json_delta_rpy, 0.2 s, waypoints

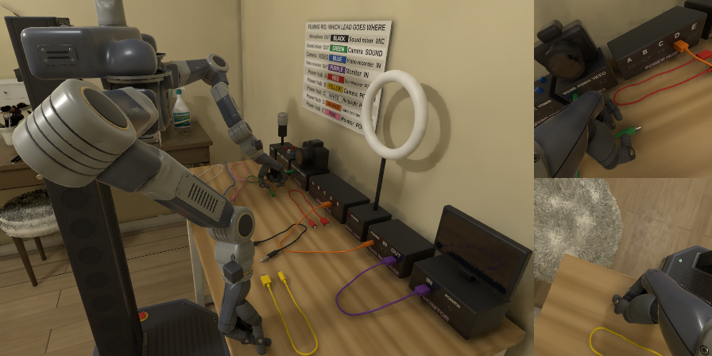R 252 -495 25, 61 -35 -71, -77 -3 -64, 0, tips 30 55 118, 19 40 121, 6 45 63, -10 43 56, -22 42 51. L 461 103 27, -6 -25 -97, -99 -9 9, 14, tips 18 -27 106, 17 -67 108, 6 -44 74, -10 -40 66, -21 -39 60. Base. Camera 131 -900 567, 27 87 -43, 96 -29 0

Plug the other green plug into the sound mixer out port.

{"right": {"position": {"x": -0.1, "y": 0.0, "z": 0.2}, "thumb": {"thumb_x": -8.2, "thumb_y": 21.9, "thumb_z": -13.5}, "index": {"index_x": 5.8, "index_y": -25.2, "index_z": -18.5}, "middle": {"middle_x": 0.0, "middle_y": -0.2, "middle_z": 0.2}, "ring": {"ring_x": -0.7, "ring_y": 0.1, "ring_z": -0.7}, "little": {"little_x": 0.7, "little_y": 0.2, "little_z": 0.6}}, "left": {"position": {"x": -0.1, "y": -0.3, "z": -0.5}, "rotation": {"roll": 0.2, "pitch": 0.0, "yaw": 0.0}, "thumb": {"thumb_x": 0.0, "thumb_y": 0.1, "thumb_z": 0.0}, "index": {"index_x": 0.1, "index_y": 0.3, "index_z": -0.3}, "middle": {"middle_x": 0.0, "middle_y": 0.3, "middle_z": -0.6}, "little": {"little_x": 0.2, "little_y": 0.1, "little_z": 0.0}}}
